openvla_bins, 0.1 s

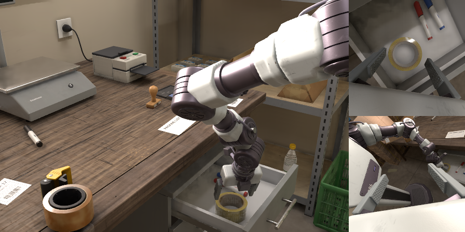R 499 -174 880, -82 57 -8, -20 -14 97, 104. L 187 244 1228, -7 65 76, 98 -7 16, 101. Camera 827, 0 -91 -42

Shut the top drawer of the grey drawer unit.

128 128 128 128 128 128 255 138 127 118 136 124 129 186
